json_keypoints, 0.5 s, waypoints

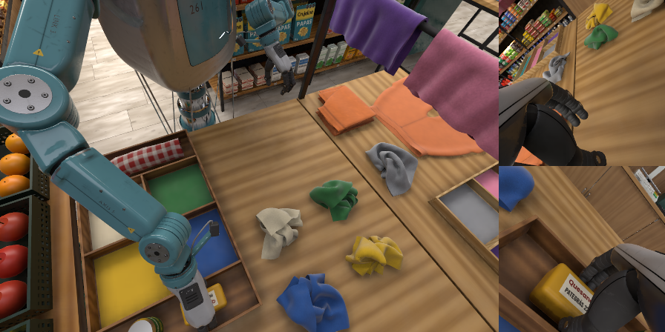R 537 -572 791, -3 -6 -100, 85 -53 1, 44, tips 15 16 124, 21 75 125, 4 75 125. L 348 74 873, 0 0 -100, -99 13 0, 49, tips 15 -15 124, 21 -79 125, 4 -79 125. Base. Camera 605 -533 1379, -26 47 -85, 84 54 4
{"right": {"points": [540.4, -565.2, 910.9, 509.5, -555.3, 791.0, 564.0, -589.6, 791.4], "thumb": [14.5, 15.6, 124.2], "index": [20.9, 74.8, 125.1], "middle": [3.5, 75.3, 125.3]}, "left": {"points": [348.1, 74.2, 993.0, 314.3, 79.0, 872.9, 382.7, 70.0, 873.1], "thumb": [15.2, -14.9, 124.1], "index": [21.0, -78.9, 125.2], "middle": [4.2, -79.0, 125.1]}, "base": [0.0, 0.0, 0.000]}

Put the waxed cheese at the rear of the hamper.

{"right": {"points": [540.4, -565.2, 911.1, 504.7, -552.3, 791.2, 568.6, -592.5, 791.6], "thumb": [14.6, 9.0, 123.5], "index": [21.0, 78.0, 125.6], "middle": [3.5, 81.3, 125.4]}, "left": {"points": [348.3, 73.7, 993.0, 314.2, 78.6, 873.0, 383.0, 69.5, 873.1], "thumb": [15.2, -14.1, 124.3], "index": [21.5, -79.1, 125.3], "middle": [4.2, -79.0, 125.2]}, "base": [0.0, -0.1, 0.000]}
